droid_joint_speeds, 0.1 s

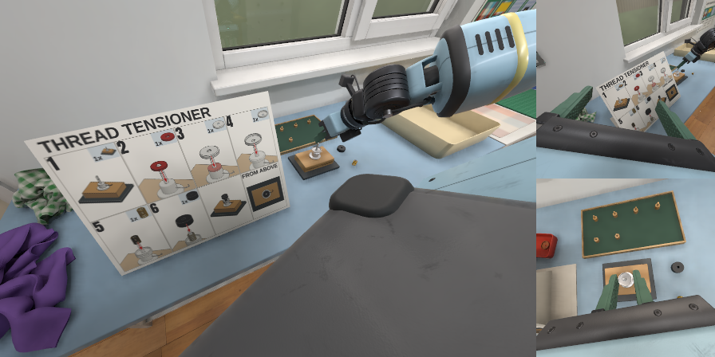R joints 55 118 -36 137 -113 43 65, 418 -465 875, 54 -13 -83, -23 -97 0, 26. L joints 89 57 -15 143 -97 64 3, 422 147 1109, 58 -76 -28, -79 -47 -38, 110. Torso joints 305. Base. Head -42 50. Camera 203 -52 1201, 48 -43 -77, -67 -74 0

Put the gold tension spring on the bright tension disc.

[0.31, 0.35, -0.65, 0.19, -0.23, -0.02, 0.52, 0.77, 0.00, -0.01, -0.01, -0.01, 0.00, 0.00, 0.00, 0.00, 0.000, 0.000, 0.000, 0.00, 0.00, 0.00]
